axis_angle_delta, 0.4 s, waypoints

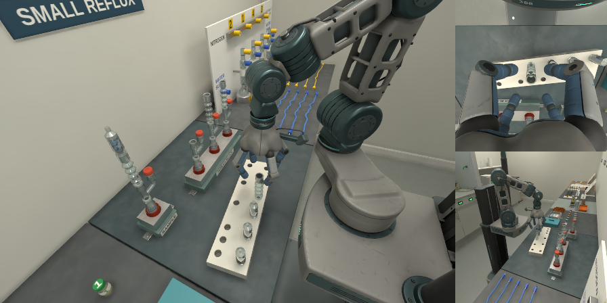R 320 -6 170, 0 0 -100, 70 71 0, 75, tips 0 -47 157, 47 0 158, 0 47 158, -47 0 157. Base. Camera 193 390 604, 38 -65 -66, -89 -45 -7

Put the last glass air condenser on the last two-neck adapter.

position: 0.1 0.0 -0.9; gripper: 7.0; thumb: 0.0 0.5 0.0; index: -0.5 0.0 0.0; middle: 0.0 -0.5 0.0; ring: 0.5 0.0 0.0
base: 0.0 0.0 0.0
